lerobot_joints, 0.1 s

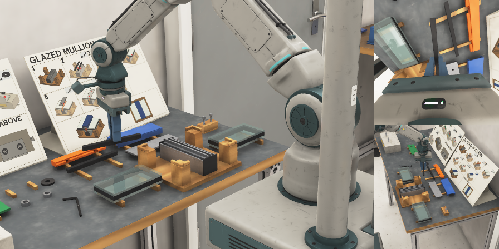R joints 0 44 13 89 -13 49 -57, 628 95 951, 0 0 -100, 97 -24 0, 10. Torso joints 580. Base. Camera -608 947 1558, 70 -62 -36, -67 -74 -3
{"j1.pos": -0.5, "j2.pos": 44.2, "j3.pos": 13.4, "j4.pos": 88.5, "j5.pos": -12.6, "j6.pos": 48.5, "j7.pos": -57.4, "grip.pos": 9, "t1.pos": 580.0, "forward.pos": 0.0, "left.pos": 0.0, "turn_left.pos": 0.0}

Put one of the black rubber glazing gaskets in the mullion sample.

{"j1.pos": -0.1, "j2.pos": 39.4, "j3.pos": 8.9, "j4.pos": 97.3, "j5.pos": -7.8, "j6.pos": 44.0, "j7.pos": -43.3, "grip.pos": 0, "t1.pos": 580.0, "forward.pos": -0.1, "left.pos": 0.0, "turn_left.pos": 0.0}
